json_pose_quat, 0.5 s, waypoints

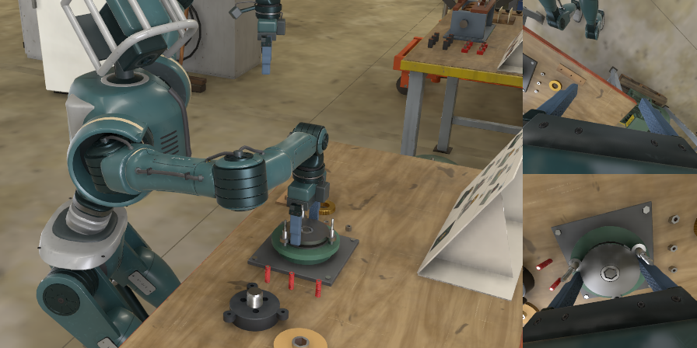R 428 -122 66, 0 0 -100, 38 93 0, 98. L 325 328 295, 0 0 -100, 0 100 0, 110. Base. Camera 371 -1418 822, -3 90 -44, 100 4 2
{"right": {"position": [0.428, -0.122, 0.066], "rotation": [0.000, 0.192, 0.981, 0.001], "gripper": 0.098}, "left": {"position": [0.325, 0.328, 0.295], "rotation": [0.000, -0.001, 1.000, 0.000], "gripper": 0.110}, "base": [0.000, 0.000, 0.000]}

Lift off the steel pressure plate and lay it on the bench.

{"right": {"position": [0.429, -0.123, 0.094], "rotation": [0.001, 0.192, 0.981, 0.001], "gripper": 0.088}, "left": {"position": [0.326, 0.328, 0.295]}}
